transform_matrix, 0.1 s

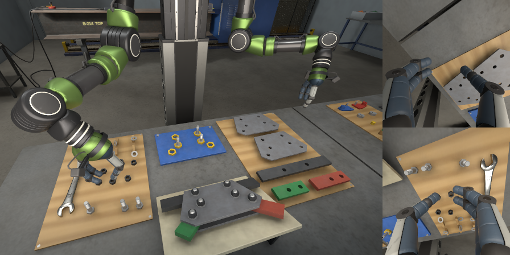R 529 -393 98, 0 0 -100, -21 -98 0, 26, tips 0 -22 145, 12 21 147, -12 21 146. L 354 450 132, 0 0 -100, 82 -57 0, 55, tips 0 37 146, 12 -36 146, -12 -36 146. Base. Camera 890 -260 537, -74 24 -63, 28 96 4
right matrix: 0.978 -0.207 -0.004 0.529 -0.207 -0.978 0.001 -0.393 -0.004 0.000 -1.000 0.098; gripper: 0.026; thumb: 0.000 -0.022 0.145; index: 0.012 0.021 0.147; middle: -0.012 0.021 0.146
left matrix: 0.575 0.818 -0.004 0.354 0.818 -0.575 0.001 0.450 -0.001 -0.004 -1.000 0.132; gripper: 0.055; thumb: 0.000 0.037 0.146; index: 0.012 -0.036 0.146; middle: -0.012 -0.036 0.146
base: 0.000 0.000 0.000

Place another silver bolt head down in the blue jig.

right matrix: 0.968 -0.249 -0.005 0.560 -0.249 -0.968 0.002 -0.444 -0.005 0.000 -1.000 0.088; index: 0.012 0.022 0.147
left matrix: 0.575 0.818 -0.004 0.354 0.818 -0.575 0.001 0.449 -0.001 -0.004 -1.000 0.132; thumb: 0.000 0.036 0.146
